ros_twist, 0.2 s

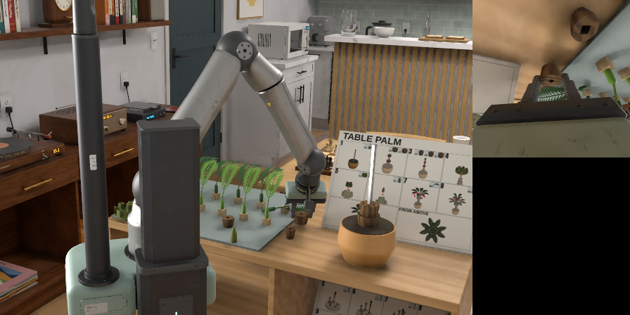R 223 -453 43, 49 -12 -87, 24 97 0, 41. Base. Camera -1272 202 686, 92 -28 -28, -28 -96 2

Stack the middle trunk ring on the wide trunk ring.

twist: {linear: {x: -0.030, y: -0.011, z: 0.172}, angular: {x: 0.00, y: 0.00, z: 0.00}}
gripper: {position: 0.032}
cmd_vel: {linear: {x: 0.000, y: 0.000}, angular: {z: 0.00}}
